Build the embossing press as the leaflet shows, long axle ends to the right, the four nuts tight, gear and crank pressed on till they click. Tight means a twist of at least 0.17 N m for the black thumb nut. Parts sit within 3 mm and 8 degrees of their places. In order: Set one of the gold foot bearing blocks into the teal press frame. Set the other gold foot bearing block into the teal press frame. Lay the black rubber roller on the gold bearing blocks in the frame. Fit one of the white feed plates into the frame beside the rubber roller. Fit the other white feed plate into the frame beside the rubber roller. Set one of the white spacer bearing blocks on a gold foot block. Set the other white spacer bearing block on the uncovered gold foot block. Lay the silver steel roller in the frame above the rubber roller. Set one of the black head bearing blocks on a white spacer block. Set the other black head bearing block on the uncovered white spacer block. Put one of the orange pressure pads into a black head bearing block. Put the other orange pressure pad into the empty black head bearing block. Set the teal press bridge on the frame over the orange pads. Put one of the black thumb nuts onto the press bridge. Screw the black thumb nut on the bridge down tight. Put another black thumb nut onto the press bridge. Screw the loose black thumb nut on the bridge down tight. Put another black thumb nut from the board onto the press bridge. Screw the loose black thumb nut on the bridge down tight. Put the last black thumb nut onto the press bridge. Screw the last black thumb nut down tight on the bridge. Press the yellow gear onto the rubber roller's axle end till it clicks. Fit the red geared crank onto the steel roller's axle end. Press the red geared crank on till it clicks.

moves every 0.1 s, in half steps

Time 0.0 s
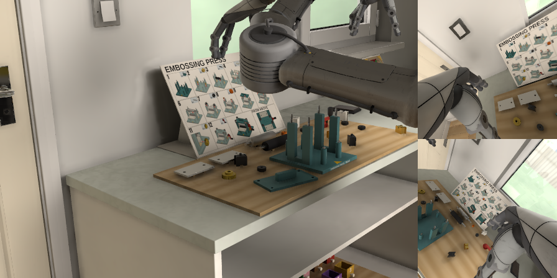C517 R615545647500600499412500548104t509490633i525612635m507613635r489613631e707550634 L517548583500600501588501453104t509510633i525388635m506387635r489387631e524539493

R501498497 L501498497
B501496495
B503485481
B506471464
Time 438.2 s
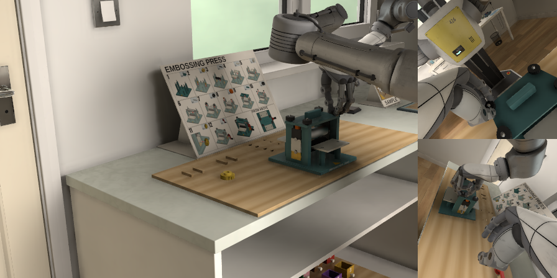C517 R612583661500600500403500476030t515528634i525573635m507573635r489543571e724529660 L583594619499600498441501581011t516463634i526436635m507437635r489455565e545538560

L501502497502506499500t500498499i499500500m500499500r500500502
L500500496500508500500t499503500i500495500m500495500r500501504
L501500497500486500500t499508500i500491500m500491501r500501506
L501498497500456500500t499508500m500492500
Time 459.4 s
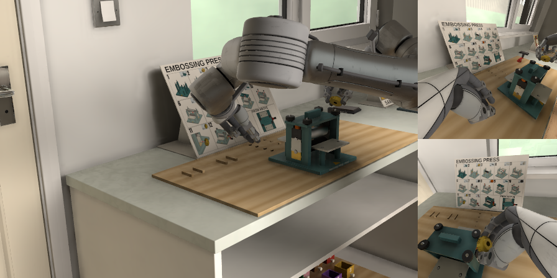C517 R587591630461577450435515575029t515528634i526572636m507572635r489546561e708548668 L523599572562575522533501406005t517460634i525439636m507439635r489457571e523532459

R524532521471504526500t500505499i500497499r500500501 L540522530511474475500
R519538521471504526500t500504499i500498499m500499500r500499502 L541524531511474475500
R517542518471506526500t500504499r500499503 L543526530514476476500
R517546513471506526500t500505499r500499503 L543528530516476477500
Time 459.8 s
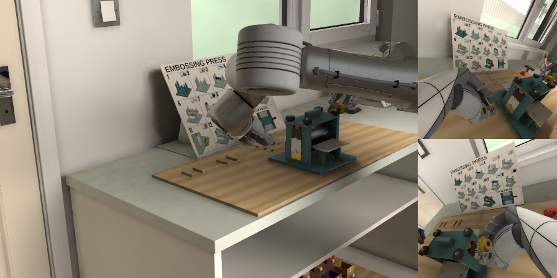C517 R591598634446556437434518573029t515527634i526573635m507573636r489545563e722561665 L532605580569560540550500413005t517460634i525439636m507439635r489457571e521536461

R516552507472506528500t500506499i499497500m499497499 L542528529516474477500
R509562504472504528500t500508499i499496500r500500499 L542528529515474478500
R503570501472504528500t500508498i499495499 L542528529516476479500e485540530
R497566495476506523500t500507499m500497499r500501498 L537524527514482485500
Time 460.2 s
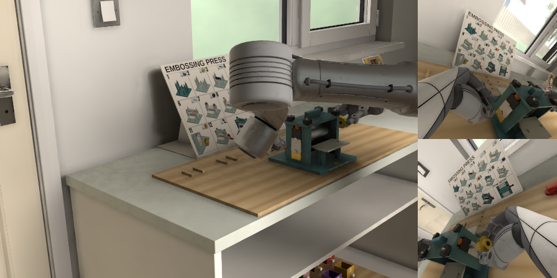C517 R592610635435531430433520571029t515528634i526573636m506572636r489545563e730585659 L541611587569543559565499424005t517460634i525439636m507439635r489457571e518543466

R491556489482506517500t500505499i499496499 L533520525510488489500
R483538482490502511500t499504499m501498499r500500501 L529518522
R479524480t499505499 L524516521502498499500
R486512485t499504499i500497499m500499500r500499502 L514510513
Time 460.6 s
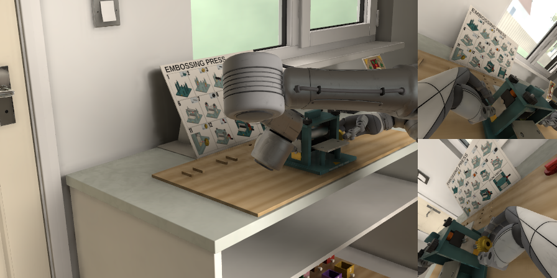C517 R590618633432520429432520571029t515527634i526573636m507572635r489546563e729603652 L547614592567537565569500428005t517460634i525439636m507439635r489457571e516548474

R496504493t500505499
R501498497500502500500t500506499
Rt500506499m500498500
Rt500507498m500497499
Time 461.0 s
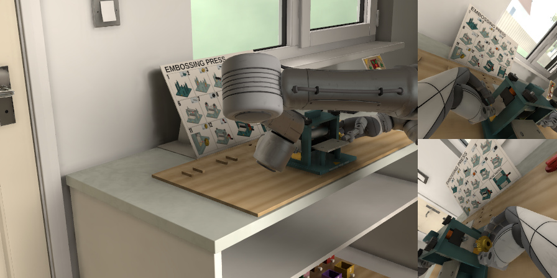C517 R588619632431519430433520571029t515528634i526573635m507573636r489545565e728605652 L548615593567536565570500428005t517460634i525439636m507439635r489457571e516548474

Rt499506499r500500499
Rt499506499
Rt499507499i499496499
R499498498t499507498 L499498498
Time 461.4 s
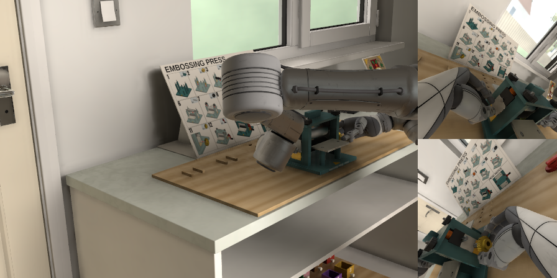C517 R588619632431519430433520571029t515528634i526573635m507572636r489545564e728605652 L548615593567536565570500428005t517460634i525439636m507439635r489457571e516548474

Rt499507498
R501500497t499506499
Rt499507498
Rt499509498i499495499m500497499r500501499
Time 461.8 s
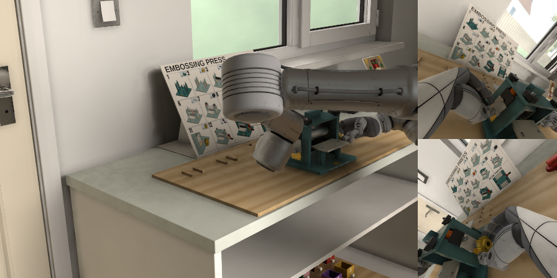C517 R588620632432519430433520571029t515527634i526573635m506572635r489545564e728605651 L548615593567537565570500428005t517460634i525439636m507439635r489457571e516548474

R499496498t499509498r500501498 L503498501
R496494498t499509498m500496499 L506496503
R494494497502498499500t499509498r500501498 L508496507
R491494496t499509498 L508498507
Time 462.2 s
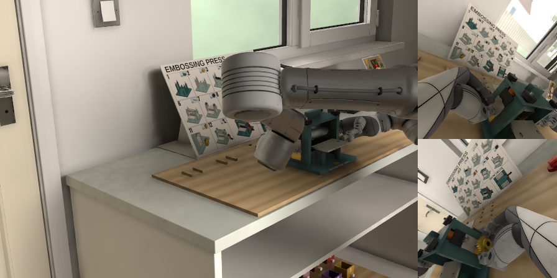C517 R587619631432520429432520571028t515528634i526573635m506572636r489546562e727605652 L549615594567536565570500428005t517460634i525439636m507439635r489457571e515548476

R494494497501500497500t499509498 L507498508
R498496497t499509498 L508498507
Rt499508498m500497499 L510498506
R502498499t499508498
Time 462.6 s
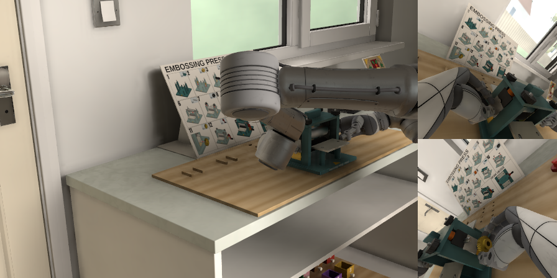C517 R586618631432521429433521571028t515528634i526573635m506572636r489547561e725604653 L549615595567536565570500429004t517460634i525441635m507439635r489457571e515548477

Rt499508498 Li501498501
Rt499508498 Li501497501
Rt499509498 Li502497501
Rt499509498 Li502496501
Rt499509498
R505498501t499509498r500500499 Li502496501
Rt499509498 Li501495502
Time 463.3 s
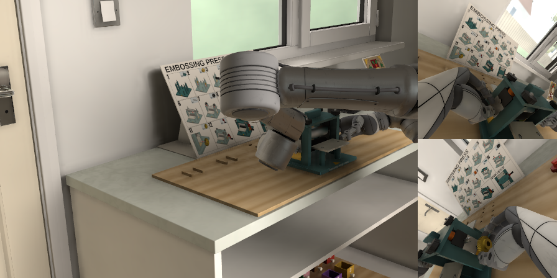C517 R586618631432521430433521571028t515528634i526573635m506572636r489547561e726604653 L549615595567536565570500429004t517460634i526441635m507439635r489457571e515548477

Rt499509498
Rt498509498
Rt498509498 Li502494502
Rt498509498
R501500497t498509498
R499502494499500503500t498509498
R499502494t498509498 Li502493502
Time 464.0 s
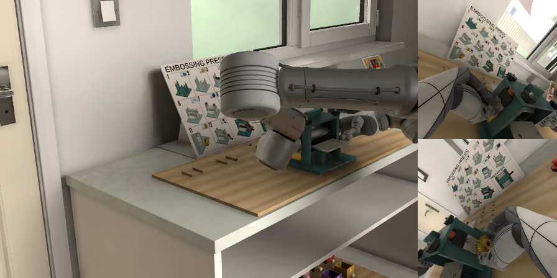C517 R586619631432521429433521571028t515528634i526573635m506572636r489546560e725605653 L549615595567536565570500429004t517460634i525440635m507439635r489457571e515548477

R498500497t498509498m500496498
R498498497t498509498
R498498497t498509498m500496499 Li502492502
R497498495t498510498i499494499
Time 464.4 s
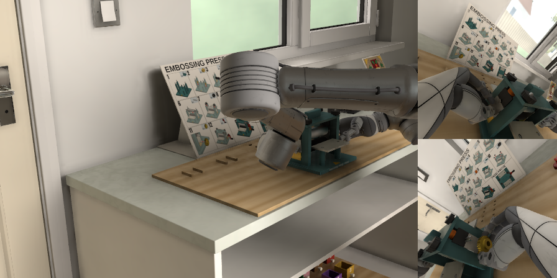C517 R585619630432520429433521571028t515528634i526573635m506572635r489546560e724606652 L549615595567536565570500429004t517460634i525440635m507439635r489457571e515548477

R496498493t498511498
Rt498510498
Rt498509498i499495499
Rt498507499m500496499 Li502492503
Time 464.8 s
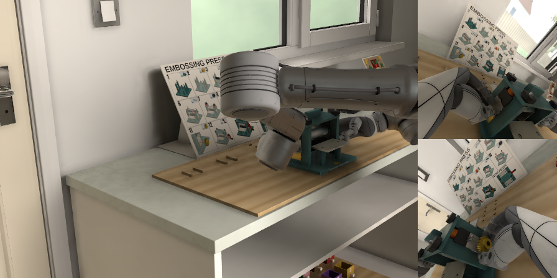C517 R584619629432520429432521571028t515528634i526573636m507572636r489546560e723607652 L549615595567536565570500429004t517460634i525440635m507439635r489457571e515548477

Rt497506499i500496499m500497499r500500501 Li502491503
Rt498504499i500497499m500498499
Rt499502500i500499500m500499500
Rt500500499i499500500m500501500r500500499
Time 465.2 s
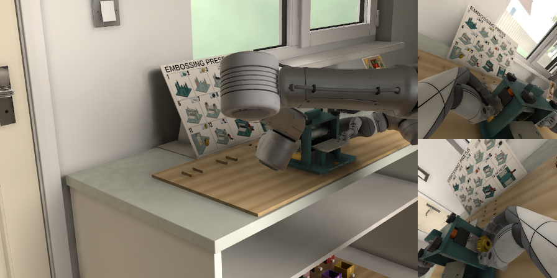C517 R584619629432520429432521571029t515527634i526573636m507572636r489547561e723607652 L549615595567536565570500429004t517460634i525440635m507439635r489457571e515548477

Ri499501500r500500499
Rt500499500i500501500m500501500 Li503490502
Rt500499500i500501500m500501500
Rt500497500i500503500m500503500
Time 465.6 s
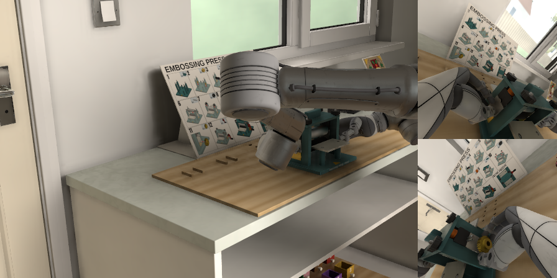C517 R584619629432520429432521571032t515526634i526575636m506574636r489546560e723607652 L549615595567536565570500429005t517460634i526439635m507439635r489457571e515548477

Rt499496500i500505500m500506500r500499503
Rt500497500m500504499r500498506
Rr500498508 Li502490503
Ri500500499r500498507
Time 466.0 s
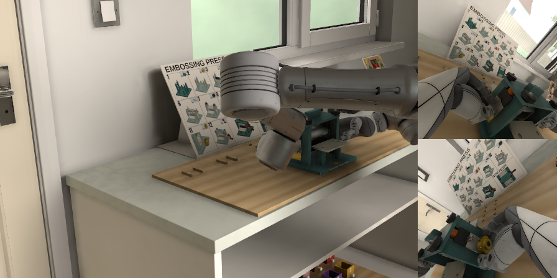C517 R584619629432520429432520571040t514523634i526579636m507579635r489544566e723607652 L549615595567536565570500429005t517460634i526439635m507439635r489457571e515548477

Rr500499505
Ri500499500
R511500510504500500500r500500502 Li503490503
R521502520506500499500t500501500m500499500
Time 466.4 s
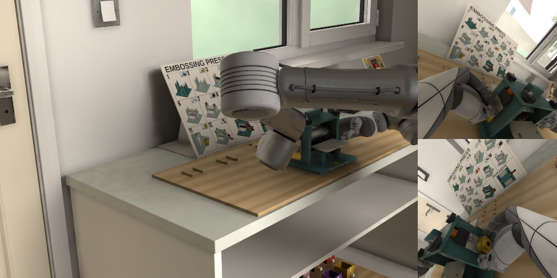C517 R584619629432520429432520571040t514523634i526579635m506579635r489543570e724606652 L549615595567536565570500428005t517460634i525439635m507439635r489457571e515548477

R526504524506500499500t501504500i500497500m500496500
R525504523507500500500i500495500 Li503489503
R515502514t501504500i500495500m500496500
Rt500503500i500495500m500496500
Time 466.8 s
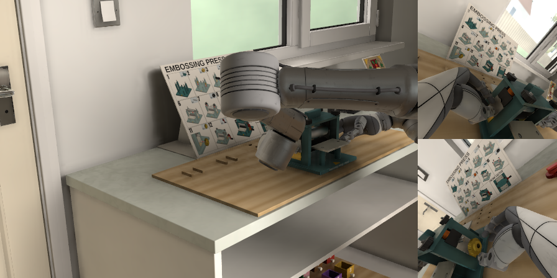C517 R589620634432525431433517572032t515527634i526574635m506575635r489543571e728603653 L549615595567536565570500429005t517460634i526439635m507439635r489457571e515548477

R503498501t500503500i500495500m500496500
Rt500503500i500495500m500496500
Rt500503500i500495500m500496500
Rt500503500i500494500m500496500
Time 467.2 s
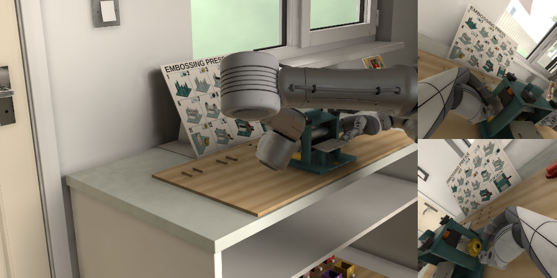C517 R589620634432525431433517572023t515530634i526568636m506570635r489543571e728603653 L549615595567536565570500429005t517460634i526439635m507439635r489457571e515548477

Rt501503500i500494500m500496500
Rt501503500i500494500m500496500
Rt501504500m500496500
Rm500496500 Li503488503
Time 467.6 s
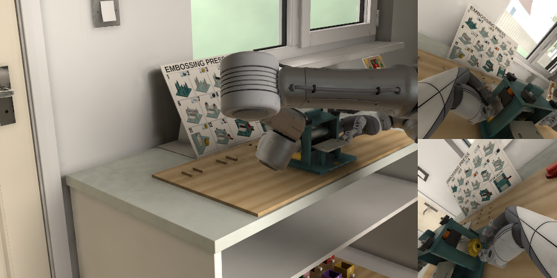C517 R589620634432525431433517572015t516533634i526562636m506565635r489543571e728603653 L549615595567536565570500429005t517460634i526439635m507439635r489457571e515548477

Rt501504500m500496500
Rt501503500
Rt501504500
hold
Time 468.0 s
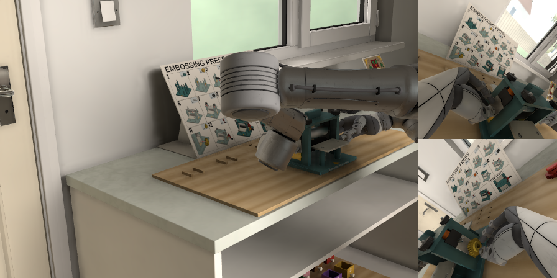C517 R589620634432525431433517572007t516538634i526561636m506561635r489543571e728603653 L549615595567536565570500429005t517460634i526439635m507439635r489457571e515548477

R501498497t500501500i499499500
R499498494500498500500t500505499i499496499m500497499r500500499
R496498493t500501501i500499500m500499501r501500500
R494500494t500502500i500499500m500499500r501500500
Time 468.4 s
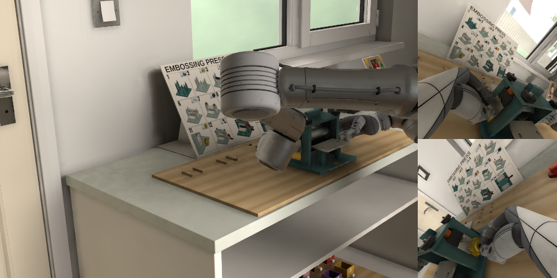C517 R588620633433525430432517571001t517542634i525558635m506559635r489543571e727603653 L549615595567536565570500429005t517460634i526439635m507439635r489457571e515548477

R493500492t500499501i500502501m500501501r500500501
R495498491i500502500 Li502488503
R496500489i501504500e487496505
R495502487i501504501e487498505 Li503487503
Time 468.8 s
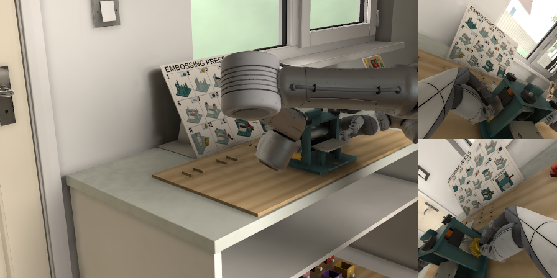C517 R587620632432525431432517572002t517541635i525558634m506560636r489543572e726603653 L549615595567536565570500429005t517460634i525439635m507439635r489457571e515548477

R493500488i501504502e488504503
R492500486i501505502e487508501
R490500483i501506502e485508502
Ri501507502e485508502
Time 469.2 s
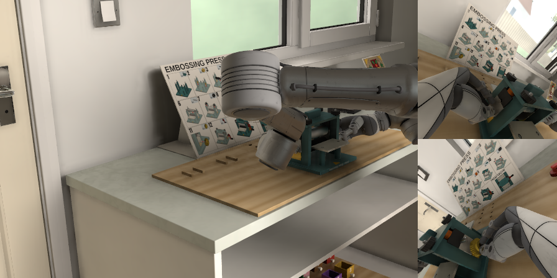C517 R586620632432524431433517572002t517540635i525557634m506560636r489543572e726603653 L549615595566536565570500429004t517460634i525440635m507439635r489457571e515548477

R492500482i501508503 Li504486504
hold
R496500486i502509503
R501502490t500500499i502510503m500501499
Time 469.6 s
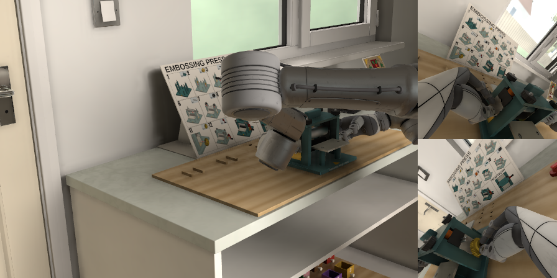C517 R587620632432524431433517572002t517541635i525558634m506560636r489543572e726603653 L549615595567536565570500429005t517460634i525440636m507439635r489457571e515548477

R502498492t499496499i502514503m500505500 Li504485503
R500492493498498501500t499492500i502518503m500508500
Rt498489500i502523501m500510500
Rt498489500i500521500m500511500
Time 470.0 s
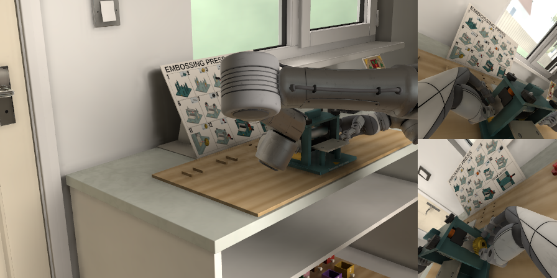C517 R586619631433523430432517571025t516532634i527578637m506569635r489543572e726603653 L549615595567536565570500429005t517460634i526438636m507439635r489457571e515548477

R503498501t498489500i499506498m500511500
R504498500t499491500i499499499m500509500
R497498495
R488498488t501503500i500499500m500499500 Li503488502
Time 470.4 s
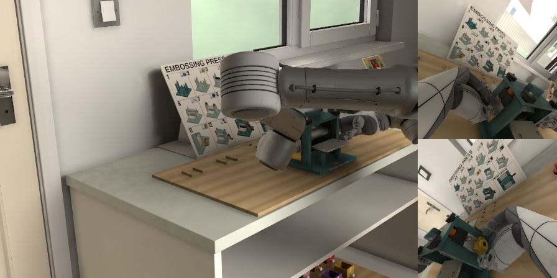C517 R586619630433524430432517571041t514522634i526580635m506579635r489543572e725603653 L549615595567536565570500429005t517460634i526438636m507439635r489457571e515548477

R485500486t501505500i500497500m500495500
R484500484t501505500i500495500 Li502488502
R489500490m500496500
Ri500496500 Li502489503
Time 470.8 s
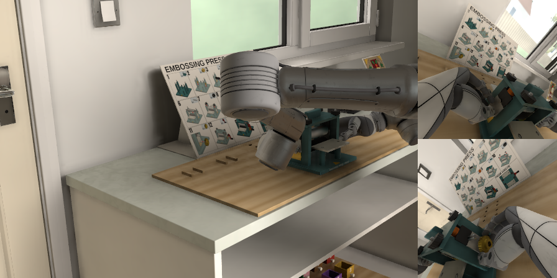C517 R583619628432524430432517571032t515527634i526577635m506574635r489543572e722606653 L549615595567536565570500429005t517460634i525438635m507439635r489457571e515548477

Rt500505499i499498500m500498499r500500499
R502500496t501514497i499495499m500494498r500500497
R503500498t501518495i499492498m500492497 Li503489503
R505500501t501515496i499494499m500493498r500500497
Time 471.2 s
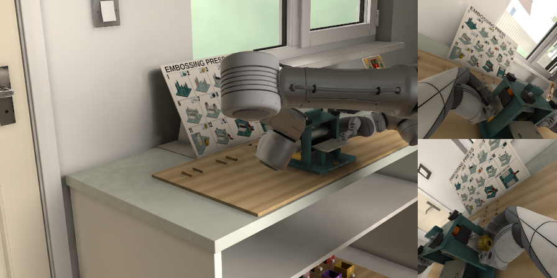C517 R583619628432524430432517571028t515530634i525575635m507573635r489544569e722607653 L549615595567536565570500429005t517460634i526438636m507439635r489457571e515548477

R506498503500500500500t501513497i500494499m500492498r500500497
R507498505t500511497m500493498r500500497 Li503490502
R508498507t500506499i500496500m500495499r500500497
R507498505t500505499i499498500m500497499r500501497
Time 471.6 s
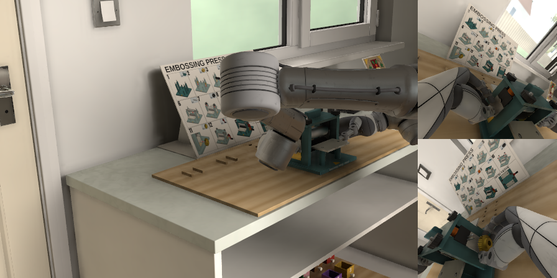C517 R584619629432524430432517571028t515529634i526575635m507573635r489544565e723606653 L549615595567536565570500429005t517460634i526438635m507439635r489457571e515548477

R506498503t499504499r500501497 Li502491503
Rt499503499i500499499m500498499
Rt499502499i500500499r500501499
Rt499503500r500501501
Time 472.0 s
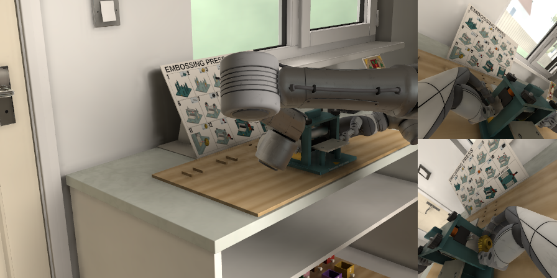C517 R584619629433524430432517571030t515528634i525575635m507573635r489545563e723605653 L549615595567536565570500429005t517460634i526438636m507439635r489457571e515548477

Rt500505499i500499500m500497499
Rt500510498i500496500m500495499 L511498507
Rt500512497i500495499m500494498r500500498 L512496509
R505498504499498498500t500511497r500501497 L513496511500504500500
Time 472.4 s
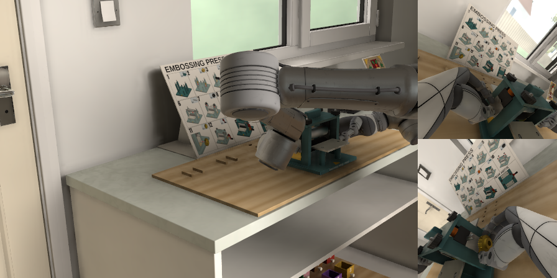C517 R584619629433524430432517571028t515529634i526574635m507573635r489546563e723605653 L549615595567536565570500429005t517460634i525439636m507439635r489457571e515548477

R508496507500498496500t500510498 Li503491502
R511496507499498494500t500510498i499496500 L515496510
R511496507500496496500t500509498i499497500r500500499 L515496510
R508498507501498497500t500509498 L515496510
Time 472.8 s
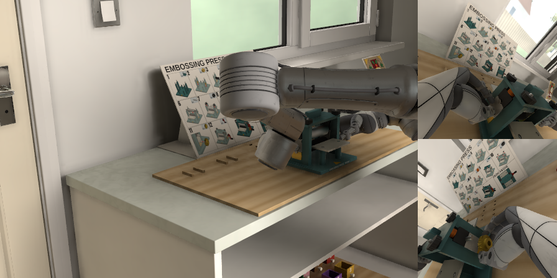C517 R585619630435526429431520570028t515529634i526575635m507573635r489546561e724599656 L549615596567536565569500428005t517460634i525439635m507439635r489457571e515548478

Rt500508498
Rt500507499m500495499
Rt499506499i500498499m500496499
Rt499506499
